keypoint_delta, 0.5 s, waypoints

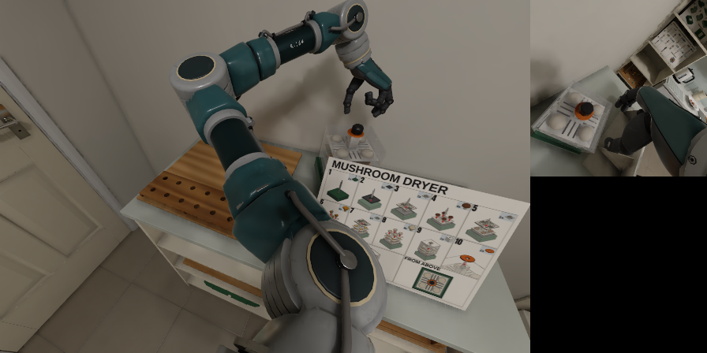R 267 273 531, 0 100 -1, 100 0 -10, 60, tips 15 9 124, 24 84 125, 6 84 125, -10 40 66, -21 39 59. Base. Head -68 45. Camera 612, 0 71 70, 100 0 0

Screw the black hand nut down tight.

done
